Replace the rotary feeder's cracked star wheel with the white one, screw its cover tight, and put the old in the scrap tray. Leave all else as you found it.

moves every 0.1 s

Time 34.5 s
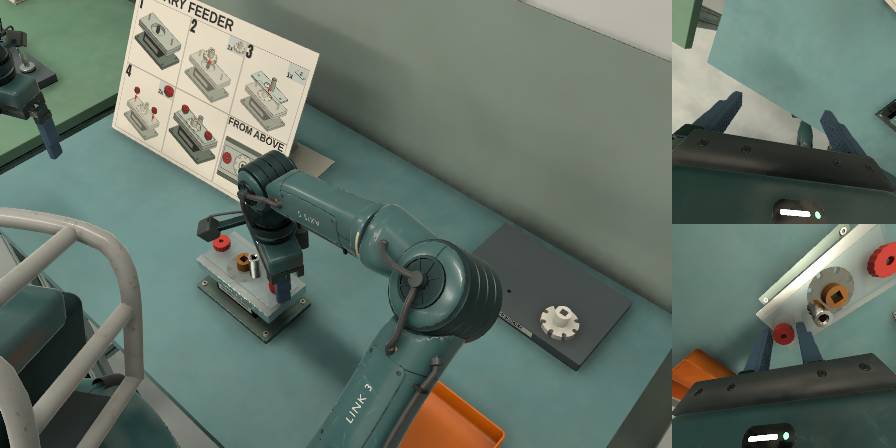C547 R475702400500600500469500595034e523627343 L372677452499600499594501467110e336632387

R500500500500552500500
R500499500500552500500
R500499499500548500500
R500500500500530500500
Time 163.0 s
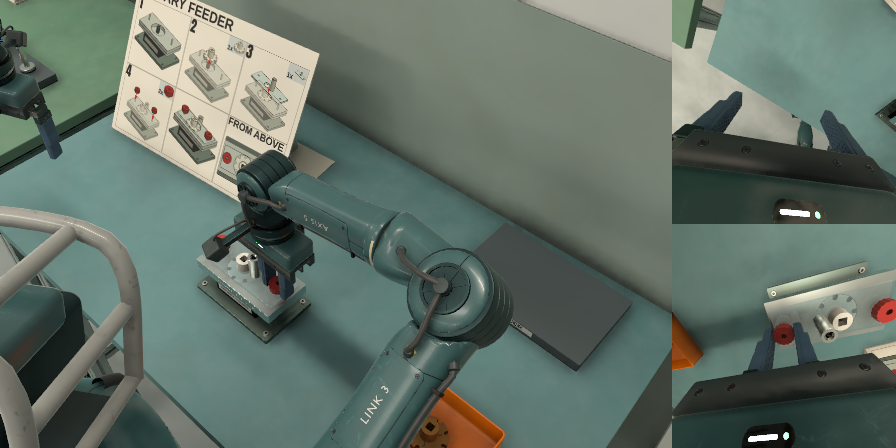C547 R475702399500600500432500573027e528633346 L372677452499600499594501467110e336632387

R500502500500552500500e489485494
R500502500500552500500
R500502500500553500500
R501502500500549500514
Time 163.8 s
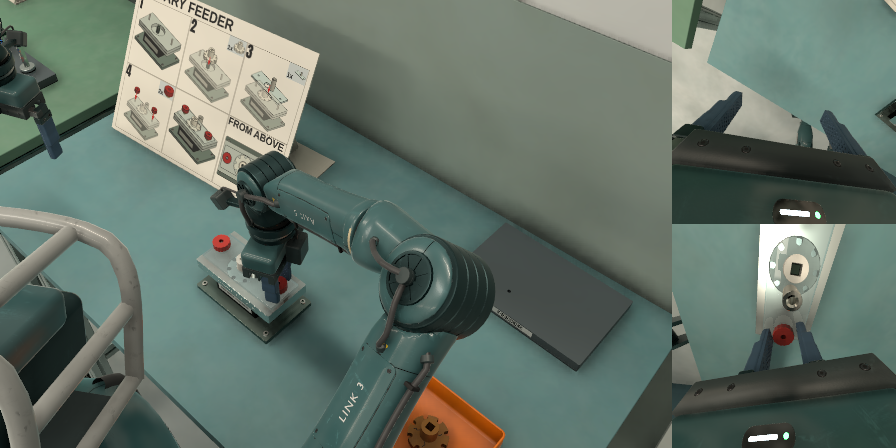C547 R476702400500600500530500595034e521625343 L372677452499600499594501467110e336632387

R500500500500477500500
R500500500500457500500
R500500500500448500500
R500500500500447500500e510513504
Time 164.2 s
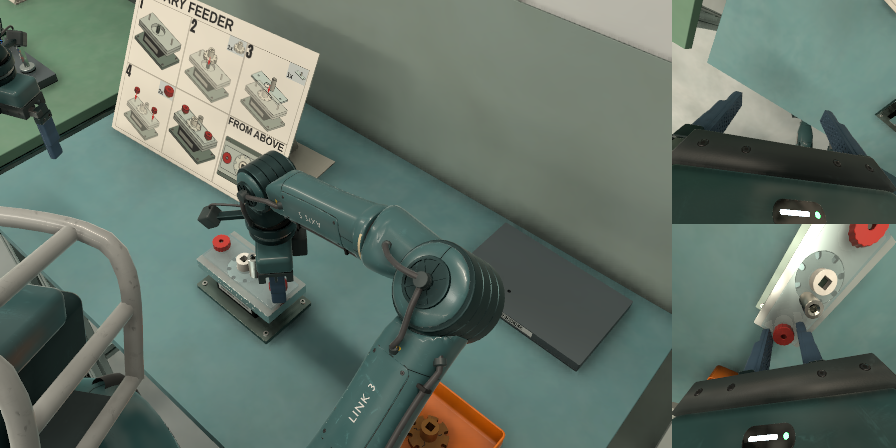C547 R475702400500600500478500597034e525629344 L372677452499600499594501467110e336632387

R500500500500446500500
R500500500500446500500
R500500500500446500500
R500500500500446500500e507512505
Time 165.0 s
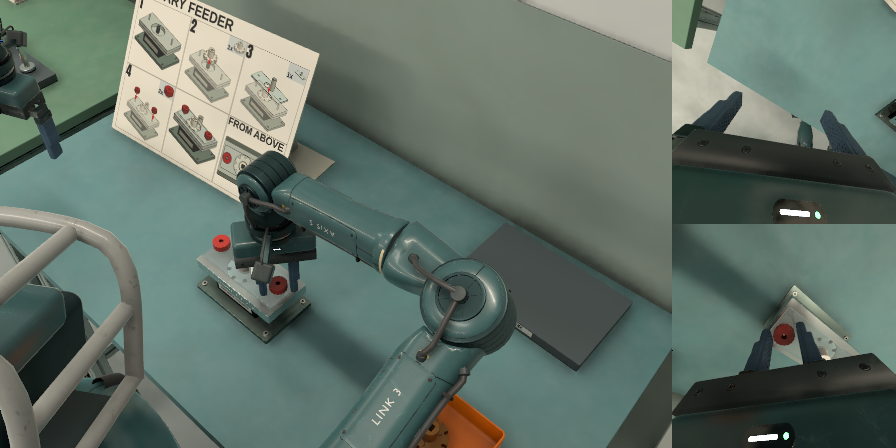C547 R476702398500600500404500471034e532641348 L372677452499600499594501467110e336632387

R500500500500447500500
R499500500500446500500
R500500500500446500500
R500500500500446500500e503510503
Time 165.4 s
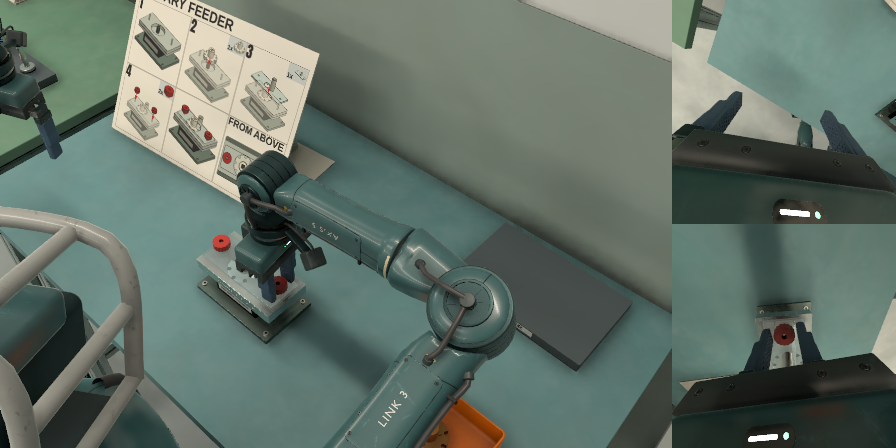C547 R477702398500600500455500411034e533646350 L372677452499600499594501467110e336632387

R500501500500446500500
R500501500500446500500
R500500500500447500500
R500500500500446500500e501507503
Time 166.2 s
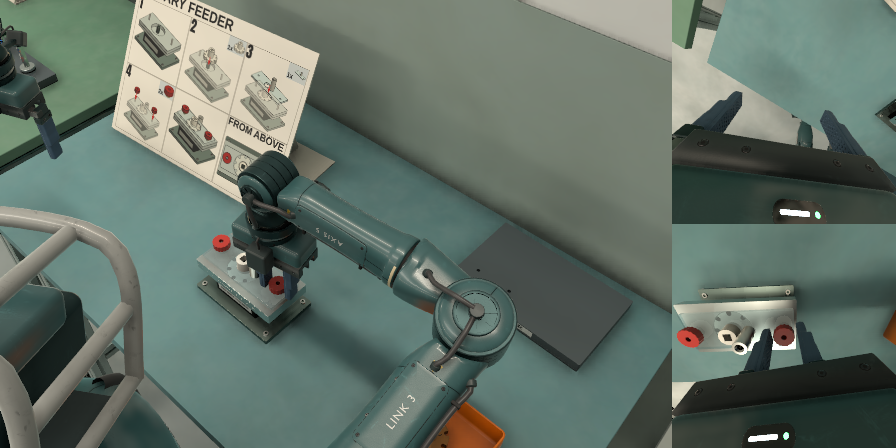C547 R478702400499600500591501459034e535655353 L372677452499600499594501467110e336632387

R500500500500446500500
R500500500500446500500
R500500500500447499500
R500500500500450499500e500505502
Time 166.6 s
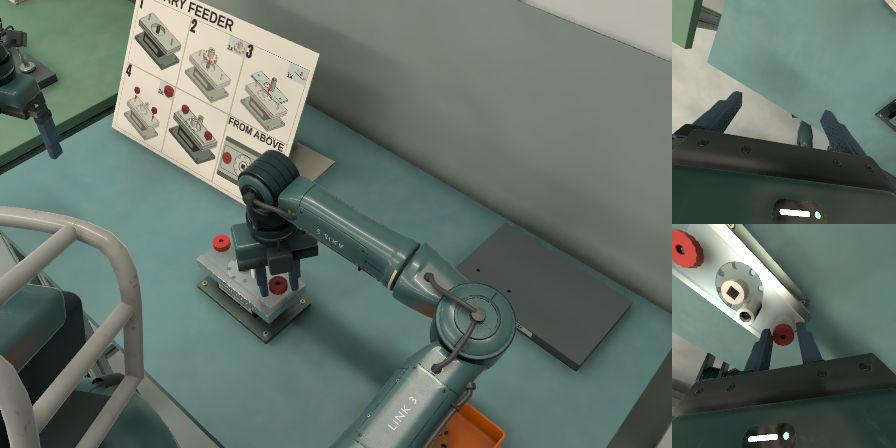C547 R477702400500600500592500539034e535658354 L372677452499600499594501467110e336632387

R500500500500469500500
hold
R500500500500498500500
R500500500500500500483
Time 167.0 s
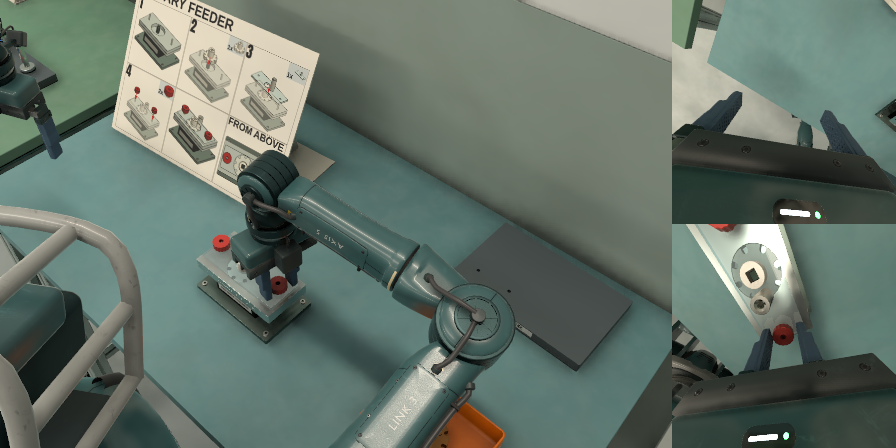C547 R477702400500600500578500563034e535659354 L372677452499600499594501467110e336632387

hold
hold
hold
hold
hold
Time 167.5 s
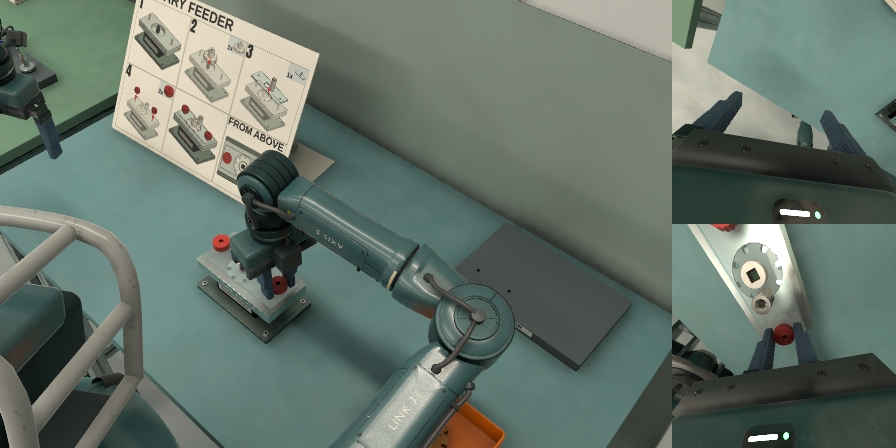C547 R477702400500600499578501563027e535659354 L372677452499600499594501467110e336632387

R500500501500522500500
R500500501500545500500
R500500501500553500500e499490497
R500500501500554500500
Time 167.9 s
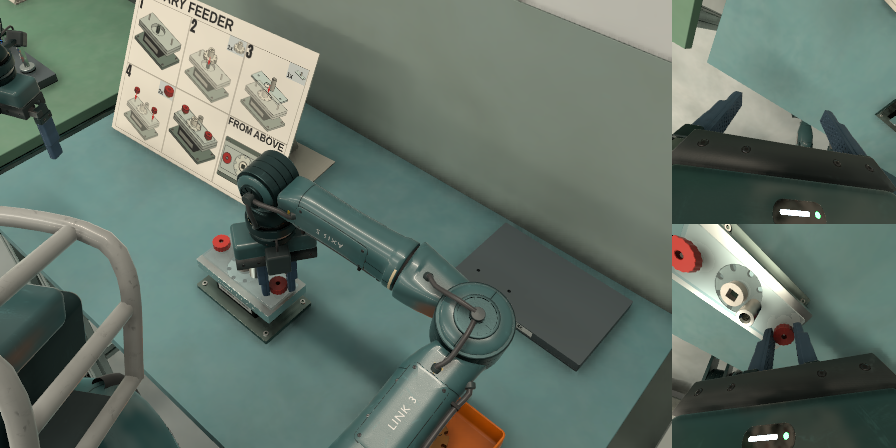C547 R477702400499600500599501515027e535657353 L372677452499600499594501467110e336632387

R500500501500554500500
R500500501500554500500
R500500501500555500500
R500500501500554500500e498489497
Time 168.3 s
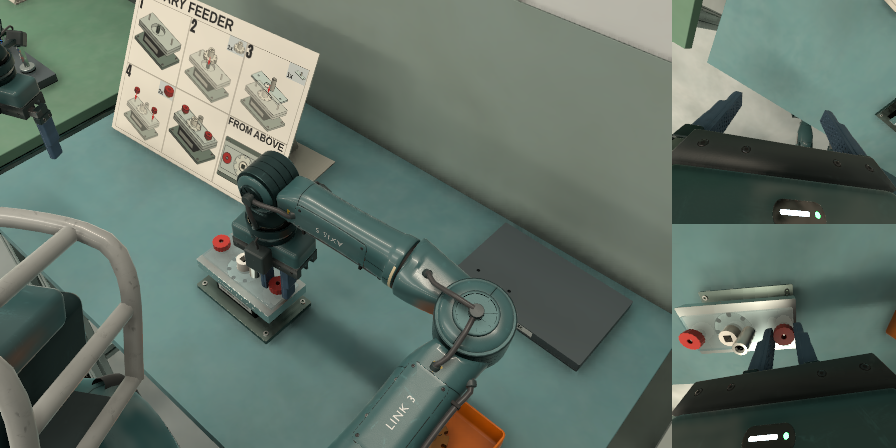C547 R478702399499600500579501439027e535654352 L372677452499600499594501467110e336632387

R500500500500554500500
R500500500500555500500
R500500500499554500500
R500500500499554500500e497488497
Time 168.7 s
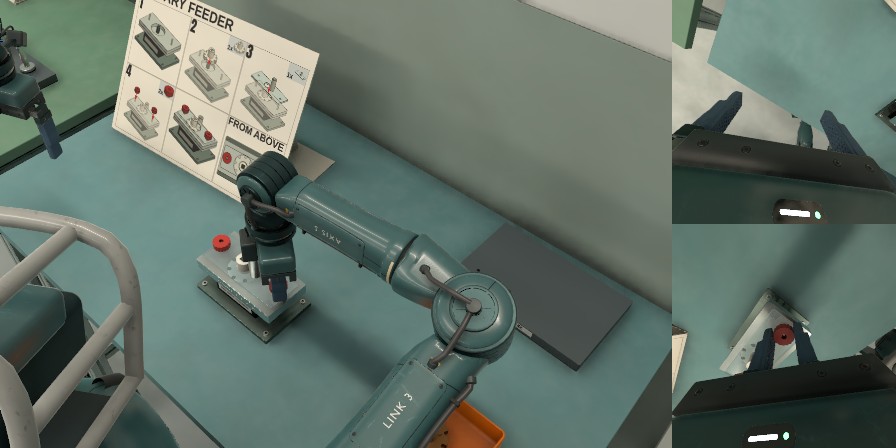C547 R477702399500600501520501402027e534650351 L372677452499600499594501467110e336632387

R500500500500554500500
R500500500500554500500
R500500501499553500500
R500500501500553500500e495488496
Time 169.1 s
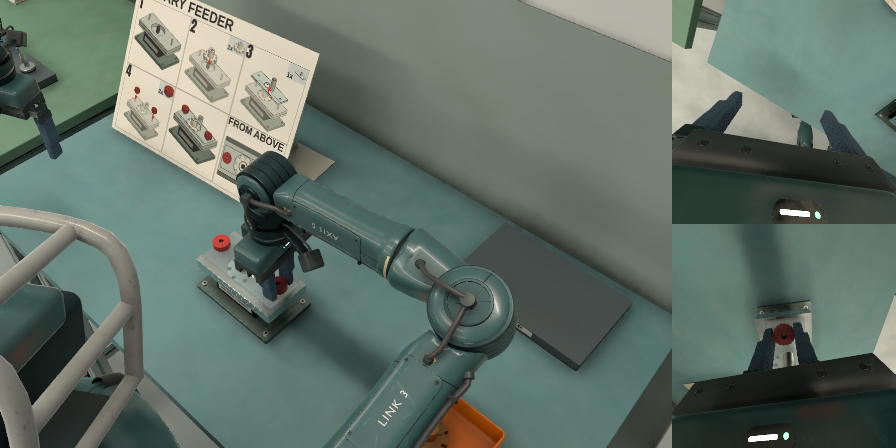C547 R477702398500600500435501424027e533645350 L372677452499600499594501467110e336632387

R500500501500554500500
R500500500500554501500
R500500501500554501500e496487495
R500500501500553500500
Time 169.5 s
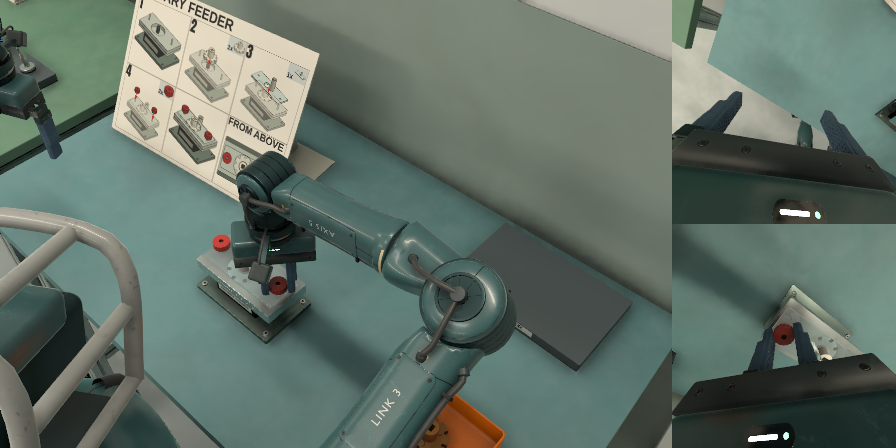C547 R476702398500600500401500484027e531639348 L372677452499600499594501467110e336632387

R500500501500554500500
R500501501500553500500
R500501500500553500500e492486495
R500501500500554500500
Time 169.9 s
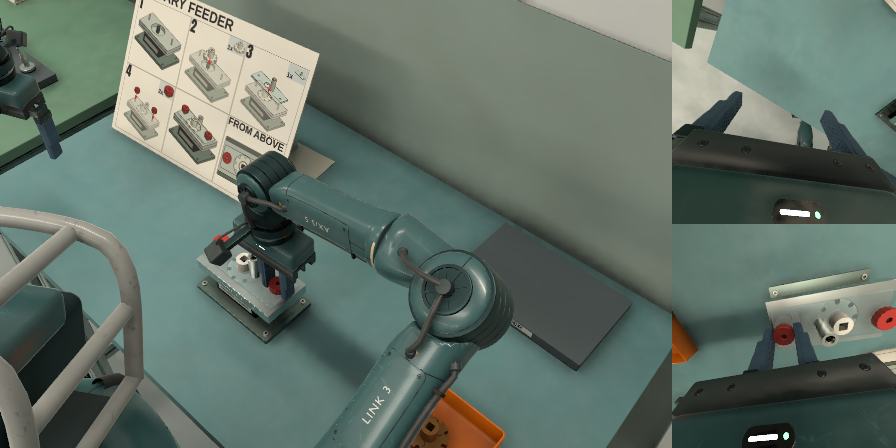C547 R475702399500600500427500568027e528634346 L372677452499600499594501467110e336632387

R500501500500554500500
R500501500500554500500
R500501500500553500500
R500501500500550500514e488485494
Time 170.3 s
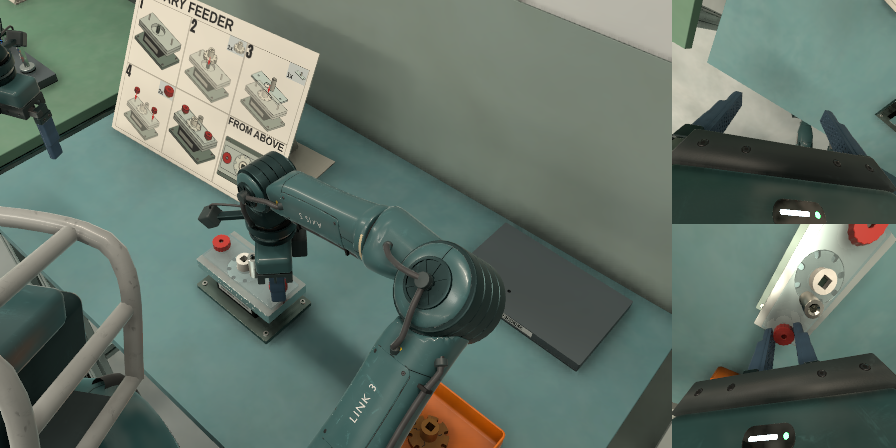C547 R476702400500600500499500600027e524628344 L372677452499600499594501467110e336632387

R500500500500531500507
R500500501500511500500
hold
R500500500500496500500
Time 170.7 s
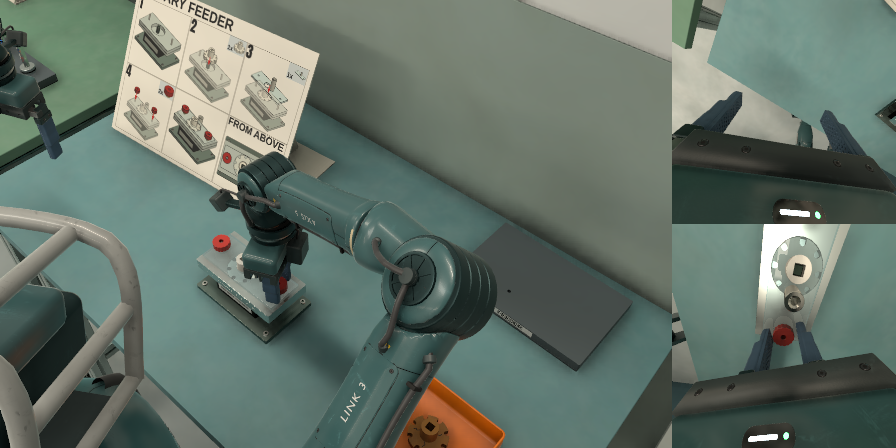C547 R476703400500600500527500596034e521625343 L372677452499600499594501467110e336632387

R500500500500477500500
R500500500500457500500
R501500500500448500500
R500500499500446500500
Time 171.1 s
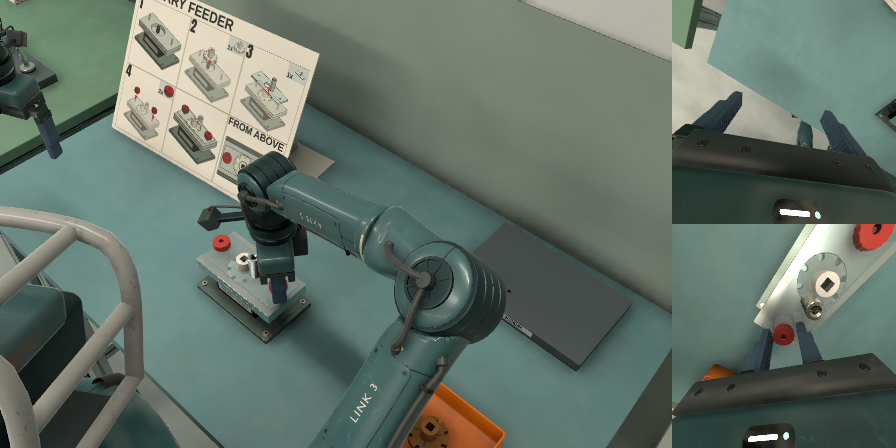C547 R475702400500600500473500596034e525630345 L372677452499600499594501467110e336632387

R500500500500447500500
R500500500500446500500e508512504
R500500500500446500500
R500500500500446500500
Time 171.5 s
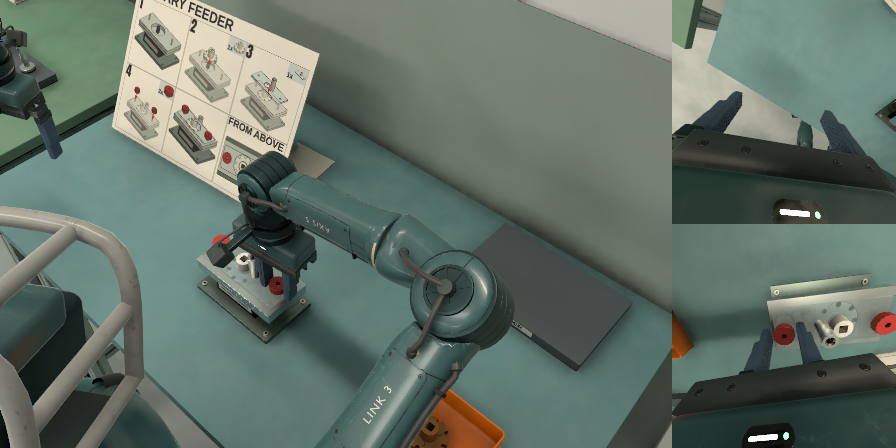C547 R475702399500600500412500547034e529636347 L372677452499600499594501467110e336632387

R500501500500447500500
R500500500500447500500e505511503
R500500500500446500500
R500500501500446500500
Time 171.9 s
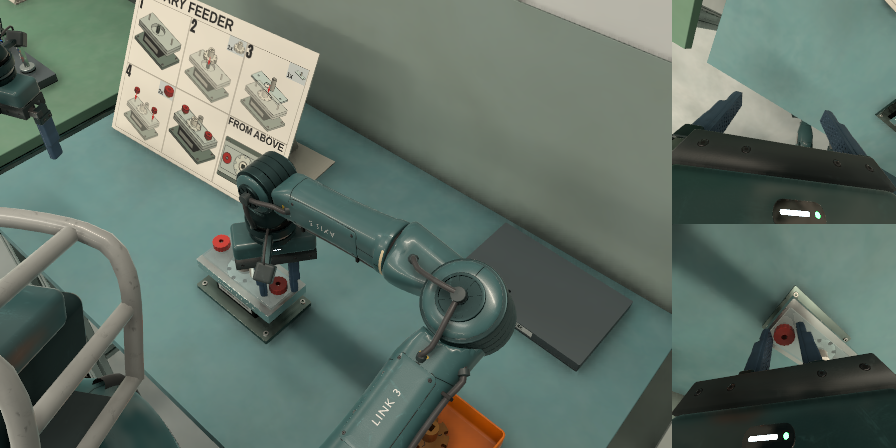C547 R476702398500600500405501468034e532642348 L372677452499600499594501467110e336632387

R500500500500446500500
R500500500500446500500e504509503
R500500500500447500500
R500500500500446500500
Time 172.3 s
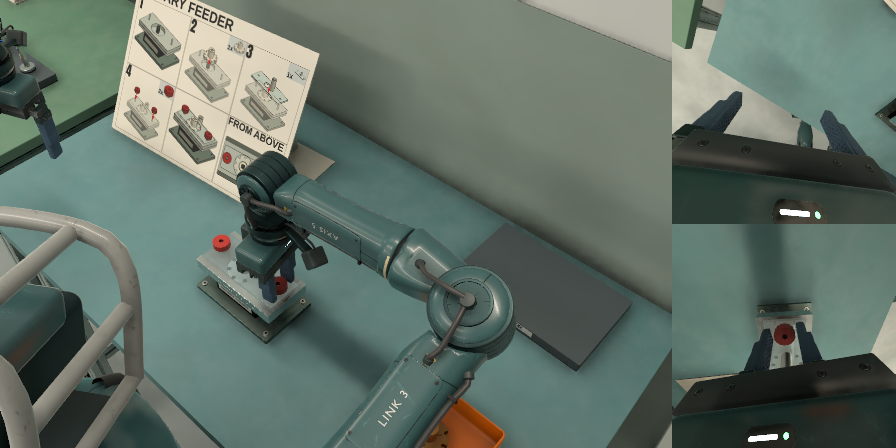C547 R477702398500600501457501410034e533646350 L372677452499600499594501467110e336632387

R500500500500446500500
R500500500500446500500e502509503
R500500500500447500500
R500500500500446500500
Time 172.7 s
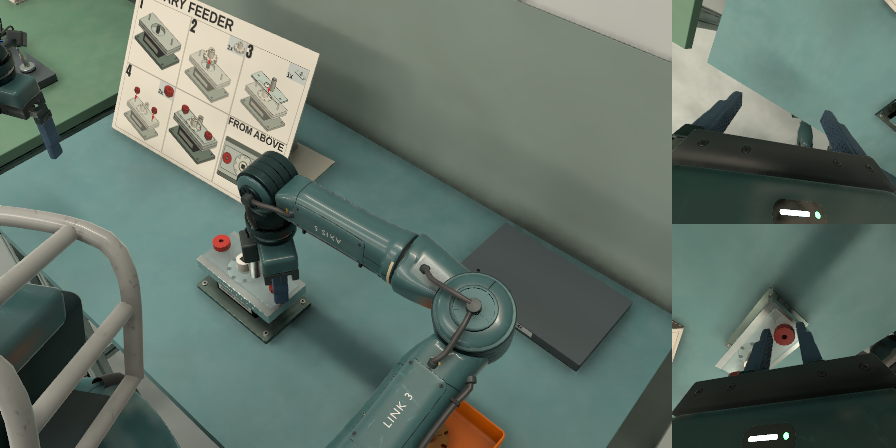C547 R478702399500600501536501407034e535651351 L372677452499600499594501467110e336632387

R500501500499446500500
R500500500500446500500e500507503
R499500500500446500500
R500500500500446500500
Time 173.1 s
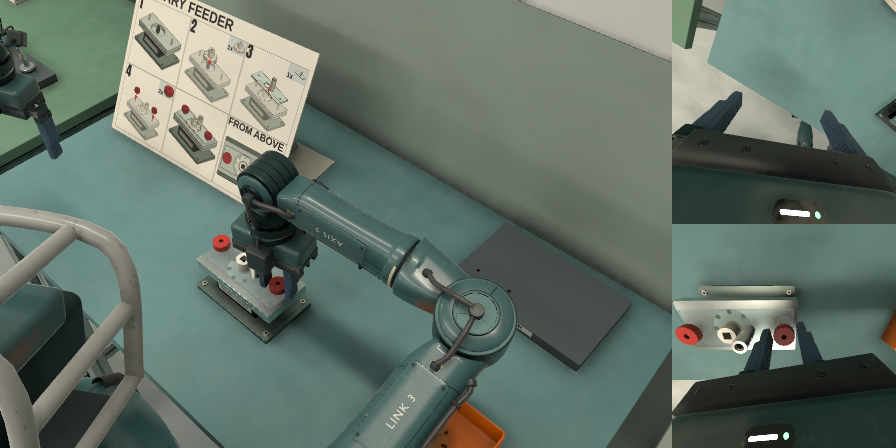C547 R478702400500600500593500463034e535655353 L372677452499600499594501467110e336632387

R500501500500447500500
R500500500500446500500e500506502
R500500500500445500500
R500500500500450500500
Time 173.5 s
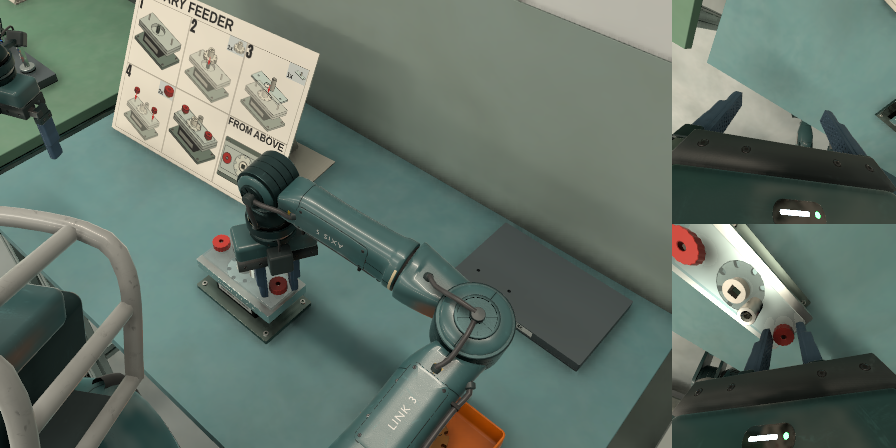C547 R477702400499600500591501542034e535658354 L372677452499600499594501467110e336632387

R500501500500469500500
R500500500500488500500
hold
R500500500500500500483
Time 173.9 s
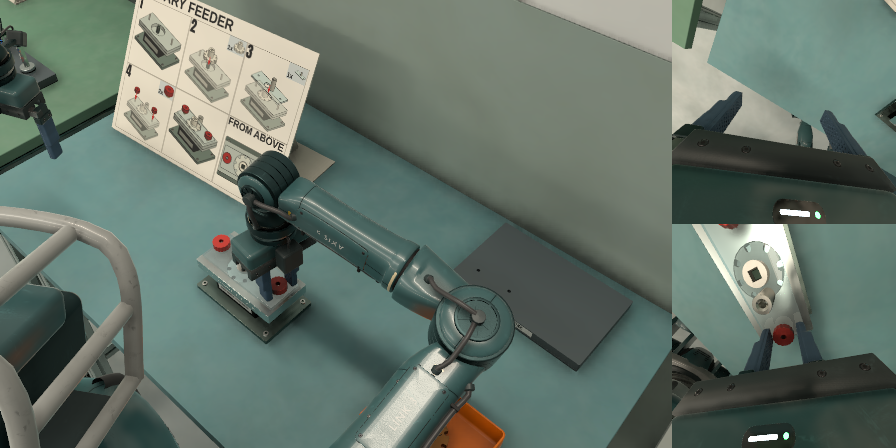C547 R477702400500600499575501566034e535660354 L372677452499600499594501467110e336632387

hold
hold
hold
hold
hold
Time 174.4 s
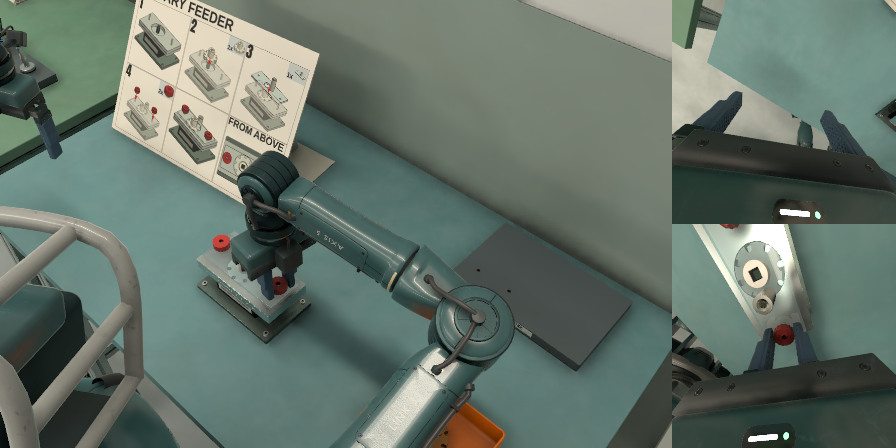C547 R476702400499600499575501566027e535660354 L372677452499600499594501467110e336632387

R501500501500523499500
R501500501500546499500e500491497
R501500501500554500500
R501500500500554499500
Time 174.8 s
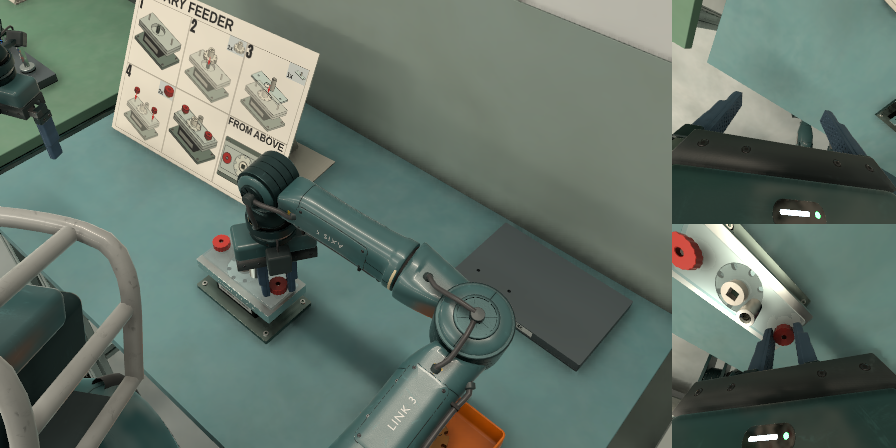C547 R477703400499600499598501518026e535658354 L372677452499600499594501467110e336632387

R501500500500554499500
R501500500500554500500e499490497
R501500501500554499500
R501500501500554499500
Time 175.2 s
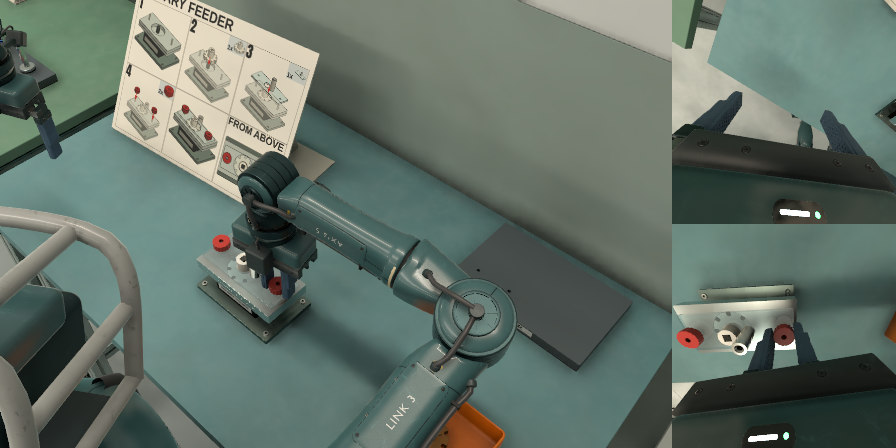C547 R478703400499600500586501450026e535654352 L372677452499600499594501467110e336632387

R501500501500555500500
R500500501500555500500e497488497
R500500501500554500500
R500500501500554500500
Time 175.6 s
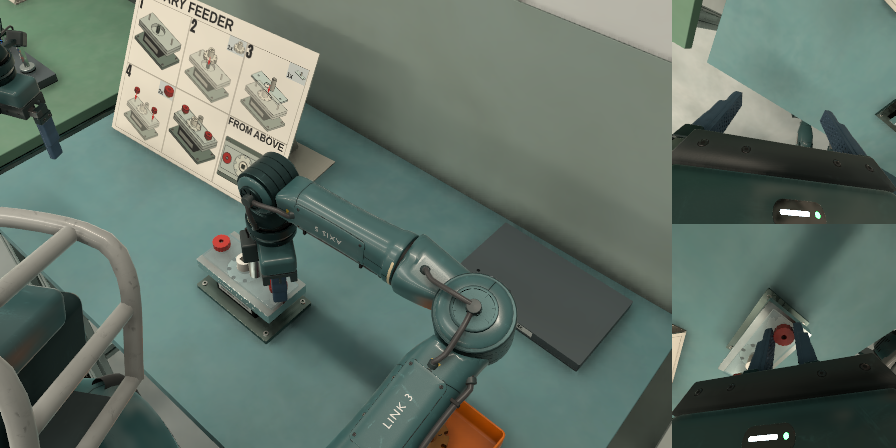C547 R477703398499600501512501401026e534650351 L372677452499600499594501467110e336632387

R500500501499554500500
R500500501499554500500e496488497
R500500501499554500500
R500500501500555500500
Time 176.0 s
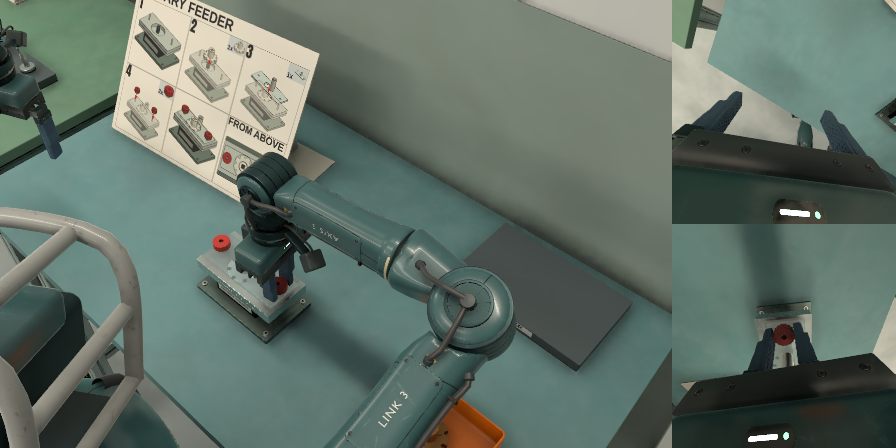C547 R477703398500600501445500417026e533645350 L372677452499600499594501467110e336632387

R500500501500554500500
R500500501500553500500e495487496
R500500501500554500500
R500500501500555500500
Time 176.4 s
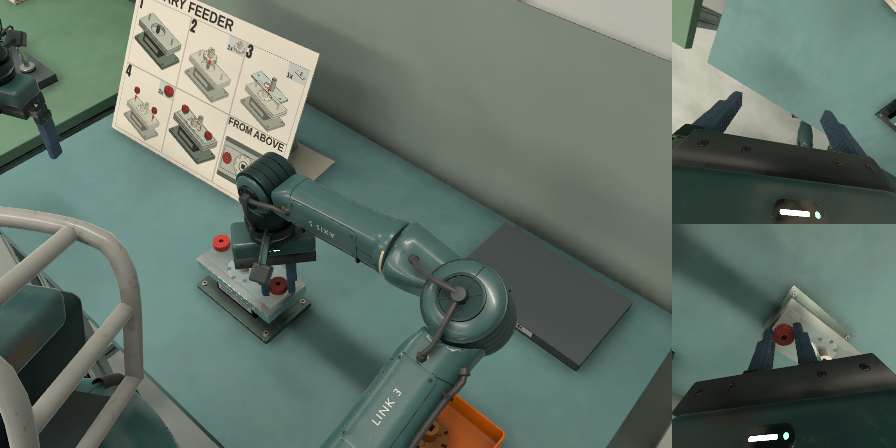C547 R476703398500600500401501483026e531640348 L372677452499600499594501467110e336632387

R500500501500554500500e494486495
R500500501500554500500
R500500501500554500500
R500500501500554500500
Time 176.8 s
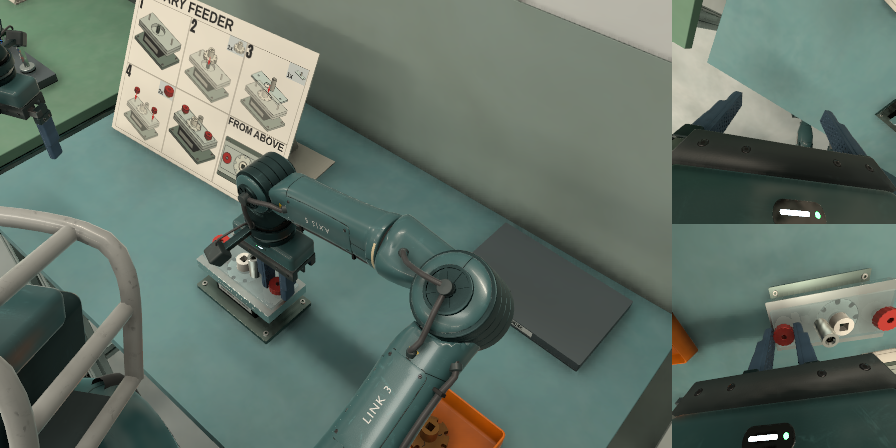C547 R475703399500600500427500568026e528635346 L372677452499600499594501467110e336632387

R500500501500553500500e491485494
R500500501500554500500
R500500501500554500500
R500500501500550500514
